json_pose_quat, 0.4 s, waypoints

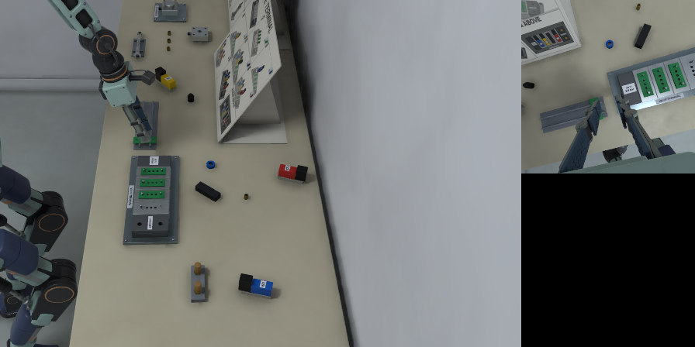R 443 -44 89, 29 -8 -95, -27 -96 0, 34. Camera 274 -1237 1157, 27 65 -71, 94 -32 7
{"arm": {"position": [0.443, -0.044, 0.089], "rotation": [0.021, 0.979, -0.134, 0.150], "gripper": 0.034}}

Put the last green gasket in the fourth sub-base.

{"arm": {"position": [0.446, -0.003, 0.065], "rotation": [0.019, 0.979, -0.130, 0.152]}}
